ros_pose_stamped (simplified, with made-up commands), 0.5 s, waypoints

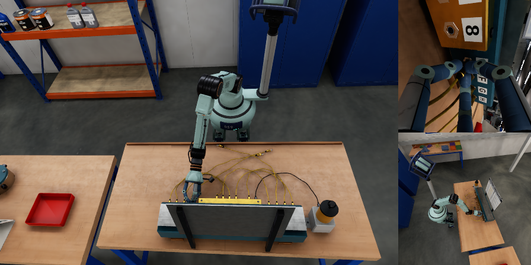R 647 -207 64, 89 -12 -43, 27 -62 74, 7, tips 0 -13 146, 7 4 144, -11 8 146. Base. Camera 1204 -18 1310, -62 -11 -78, -6 99 -10
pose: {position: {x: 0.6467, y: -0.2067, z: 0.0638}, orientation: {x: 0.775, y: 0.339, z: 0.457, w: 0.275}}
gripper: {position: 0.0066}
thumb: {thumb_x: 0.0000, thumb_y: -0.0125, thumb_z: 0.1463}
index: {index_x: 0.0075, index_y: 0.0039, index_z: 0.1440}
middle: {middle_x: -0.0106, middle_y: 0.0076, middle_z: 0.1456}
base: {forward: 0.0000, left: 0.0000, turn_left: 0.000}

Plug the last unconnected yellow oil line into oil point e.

pose: {position: {x: 0.6515, y: -0.2072, z: 0.0617}, orientation: {x: 0.775, y: 0.339, z: 0.456, w: 0.275}}
gripper: {position: 0.0000}
thumb: {thumb_x: 0.0000, thumb_y: -0.0036, thumb_z: 0.1420}
index: {index_x: 0.0006, index_y: 0.0002, index_z: 0.1401}
middle: {middle_x: 0.0000, middle_y: 0.0005, middle_z: 0.1391}
